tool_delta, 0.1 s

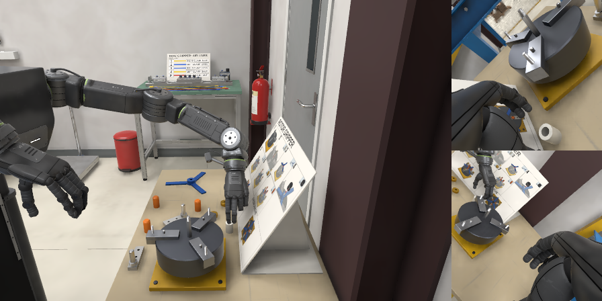R -274 267 423, 0 100 0, 98 0 17, 55, tips 12 5 105, 18 73 105, 3 73 105, -10 73 102, -23 75 91. L 10 481 727, 0 100 0, 0 0 100, 52, tips 13 -7 105, 20 -72 106, 5 -71 105, -8 -34 55, -18 -33 50. Base. Camera 542, 0 38 93, 100 1 0

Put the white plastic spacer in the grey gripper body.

R500500500500500500499t501500500i500500500m500500500r500500500l500501500 L501500505500500500498t500498500i500501500m500502500r500500500l500500500 B500500500
